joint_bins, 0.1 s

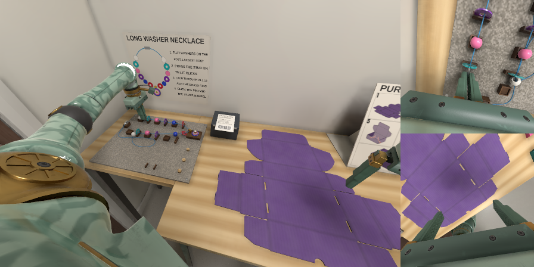R joints 116 39 -94 105 -113 113 -151, 467 -162 175, 0 0 -100, 0 -100 0, 110. L joints 48 68 -20 58 110 -121 -45, 440 646 29, 4 -7 -100, -91 -42 0, 4. Torso joints 299. Base. Head 38 42. Camera 147 52 453, 58 46 -67, 62 -79 0

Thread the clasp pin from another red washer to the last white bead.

128 128 128 128 128 128 128 255 126 129 128 131 127 129 129 33 128 128 128 128 128 128
